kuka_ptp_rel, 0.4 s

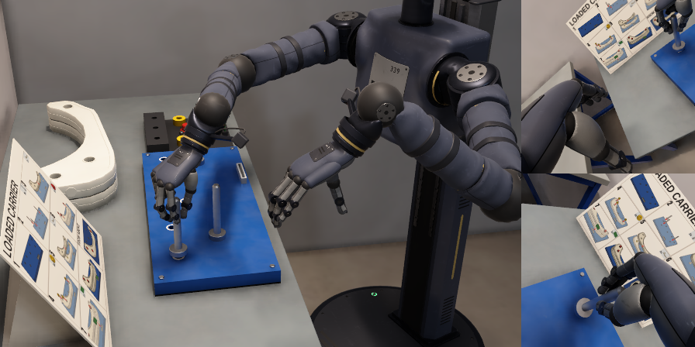R joints 81 3 -76 61 -132 67 -136, 694 64 130, 6 2 -100, 96 27 6, 9, tips 16 33 124, 23 55 125, 6 59 126, -10 41 61, -21 40 55. L joints 66 56 -30 93 72 -92 4, 579 355 257, 0 0 -100, -94 35 0, 96, tips 15 12 123, 21 -106 124, 4 -106 125, -13 -107 122, -28 -104 102. Torso joints 632. Base. Camera 1198 1229 903, -45 -76 -47, -86 51 1

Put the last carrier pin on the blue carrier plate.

R: PTP_REL {A1 -0.77, A2 0.11, A3 -0.56, A4 0.09, A5 -0.53, A6 -0.78, A7 0.47}
R: GRIP(0.0)
R: SET_thumb({thumb_x 0.9, thumb_y 5.6, thumb_z -1.1})
R: SET_index({index_x 0.0, index_y -2.0, index_z -1.0})
R: SET_middle({middle_x 0.1, middle_y -2.0, middle_z -0.8})
R: SET_ring({ring_x -1.0, ring_y -0.1, ring_z -3.2})
R: SET_little({little_x -0.6, little_y 0.5, little_z -1.3})
